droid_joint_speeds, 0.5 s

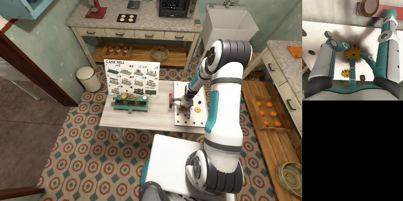R joints -6 53 112 -1 15 48, 511 45 14, 0 0 -100, 75 -66 0, 42, tips 0 -25 145, 100 -33 140, 19 24 146, -19 26 146, -90 -29 145. Torso joints 869. Base. Camera 8 201 926, 49 10 -87, 20 -98 0

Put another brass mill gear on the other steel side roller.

[-0.06, -0.18, 0.08, 0.00, 0.09, 0.06, 0.83, 0.000, 0.000, 0.000, 0.000, 0.000, 0.000, 0.000, 0.000, 0.000, 0.000, 0.000, 0.000, 0.000, 0.000, 0.000, 0.000, 0.000, 0.000, 0.000]
